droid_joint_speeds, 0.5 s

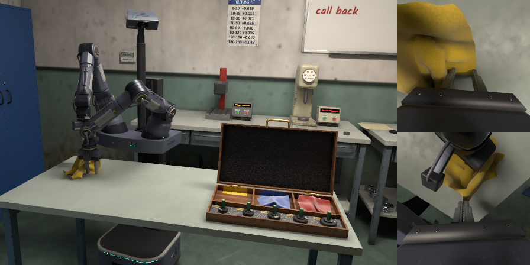R joints -38 31 -24 121 -12 37 -28, 369 -118 136, 0 1 -100, 81 -59 0, 2. L joints -8 68 24 89 -51 52 -109, 443 -21 14, -10 -2 -99, -16 99 0, 38. Torso joints 597. Base. Camera 1759 1027 636, -91 -33 -24, -35 94 3

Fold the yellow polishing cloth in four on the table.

[0.00, 0.00, 0.00, 0.00, 0.00, 0.00, 0.00, 1.00, 0.00, 0.01, 0.00, 0.00, 0.00, -0.01, 0.00, 0.70, 0.000, 0.000, 0.000, 0.000]
